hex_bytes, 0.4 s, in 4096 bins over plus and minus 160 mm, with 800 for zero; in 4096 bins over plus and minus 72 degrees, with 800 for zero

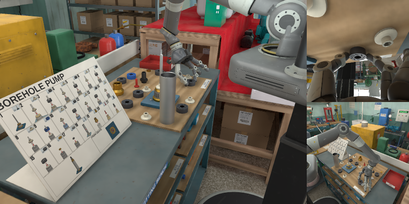R 195 508 1219, 40 84 -38, 73 -4 69, 48, tips 0 -37 176, 30 124 157, 0 34 178, -30 124 157. Base. Camera 546, 0 47 88, 100 0 0

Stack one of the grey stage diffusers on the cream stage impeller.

7C27F17A0800800800CC280088C7DA8007858618007527CF8007A085B800800800
